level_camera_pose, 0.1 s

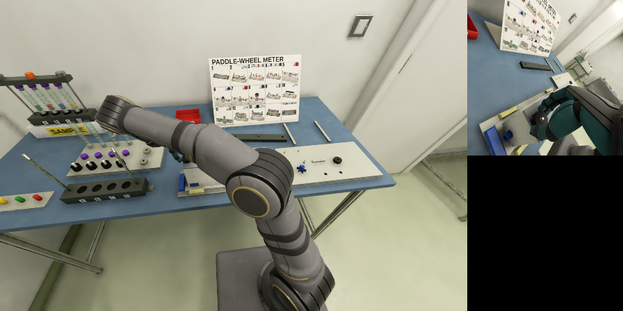R -143 390 358, 0 100 0, 90 0 44, 27, tips 13 18 105, 20 57 106, 6 58 105. Base. Head -7 47. Camera 528, 0 73 68, 100 0 0
R464598339500600500590500544027t500500500i500500500m500500500 B500500500 E500500

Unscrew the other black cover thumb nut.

R464597339500600500590500544024i500493500m500500499
